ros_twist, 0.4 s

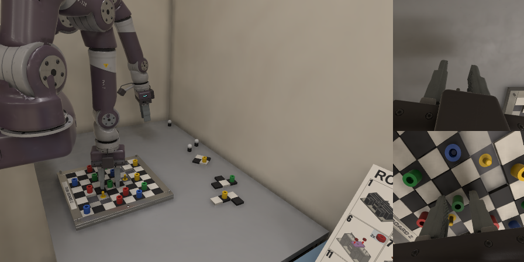R 238 -44 32, 0 0 -100, 94 -33 0, 34. L 497 261 112, 13 -3 -99, -18 -98 0, 34. Base. Camera 26 -783 533, 54 75 -39, 83 -56 7

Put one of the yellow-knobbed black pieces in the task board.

right_twist: {linear: {x: 0.010, y: -0.008, z: 0.077}, angular: {x: 0.00, y: 0.00, z: 0.06}}
right_gripper: {position: 0.034}
left_twist: {linear: {x: 0.000, y: 0.000, z: 0.000}, angular: {x: 0.00, y: 0.00, z: 0.00}}
left_gripper: {position: 0.034}
cmd_vel: {linear: {x: 0.000, y: 0.000}, angular: {z: 0.000}}
